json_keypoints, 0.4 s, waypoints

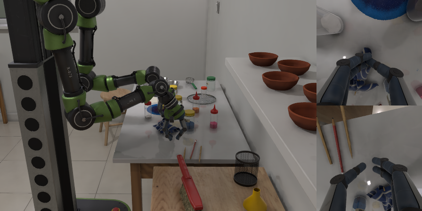R 478 -25 52, 0 -1 -100, -100 4 0, 13, tips 0 -16 145, 12 15 147, -12 15 147. L 431 242 36, 0 0 -100, 95 30 0, 0, tips 0 2 141, 12 -3 143, -12 -7 145. Base. Camera 507 -1347 728, -7 93 -37, 100 7 -1
{"right": {"points": [477.9, -24.4, 171.5, 494.3, -26.1, 51.5, 460.9, -24.7, 51.6], "thumb": [0.0, -15.8, 145.3], "index": [11.5, 14.8, 146.8], "middle": [-11.5, 14.5, 146.6]}, "left": {"points": [431.2, 242.3, 155.6, 440.6, 245.0, 35.6, 421.5, 239.0, 35.6], "thumb": [0.0, 2.2, 141.0], "index": [11.5, -2.6, 143.1], "middle": [-11.5, -7.0, 145.1]}, "base": [0.0, 0.0, 0.000]}

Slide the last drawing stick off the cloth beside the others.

{"right": {"points": [444.3, 52.0, 169.0, 460.5, 52.3, 49.0, 427.1, 49.8, 49.1], "thumb": [0.0, -15.9, 145.3], "index": [11.5, 14.1, 146.7], "middle": [-11.5, 13.8, 146.5]}, "left": {"points": [431.1, 242.4, 155.7, 440.5, 245.0, 35.7, 421.4, 239.0, 35.7], "thumb": [0.0, -10.0, 134.6], "index": [11.5, 6.6, 138.7], "middle": [-11.5, 7.7, 138.0]}, "base": [0.0, -0.1, 0.000]}
